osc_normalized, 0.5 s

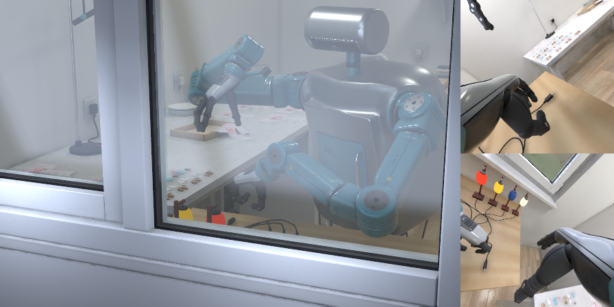R 420 -202 259, 0 0 -100, 100 0 0, 96, tips 15 -12 123, 21 106 124, 4 106 125. L 428 -60 60, -5 -20 -98, -41 90 -16, 13, tips 18 -27 107, 17 -66 108, 6 -44 74. Camera 1492 1546 703, -52 -82 -25, -84 54 -1

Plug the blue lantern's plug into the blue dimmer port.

[0.000, 0.000, 0.000, 0.000, 0.000, 0.000, -1.00, 0.000, 0.000, 0.000, 0.000, 0.000, 0.000, 0.000, 0.000, 0.000, 0.049, -0.347, -0.248, 0.042, 0.387, 0.242, 0.74, 0.000, 0.000, 0.000, 0.000, 0.000, 0.000, 0.000, 0.000, 0.000]
